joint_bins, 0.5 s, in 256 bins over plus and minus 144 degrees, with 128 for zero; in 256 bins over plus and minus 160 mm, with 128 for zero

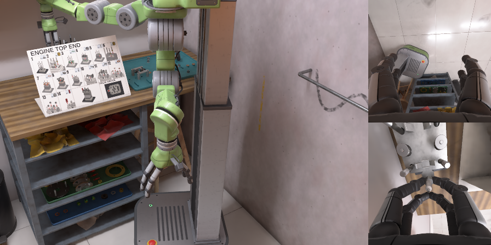R joints 32 55 20 27 45 -127 -97, 605 -524 988, 0 0 -100, -34 94 0, 9, tips 17 -14 146, 18 11 146, -18 3 145, -18 -6 145. L joints 87 -63 95 75 129 137 -117, 96 468 924, 0 0 -100, 93 37 0, 126, tips 18 74 147, 18 -74 147, -18 -74 147, -18 74 147. Torso joints 734. Base. Camera 159 1439 1782, -10 -84 -54, -99 10 2

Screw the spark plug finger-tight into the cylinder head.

128 130 126 127 128 128 136 0 128 128 128 127 128 128 128 128 128 128 128 128 128 127 129 127 128 128 128 255 128 128 128 128 128 128 128 128 128 128 128 128 126 128 128 128
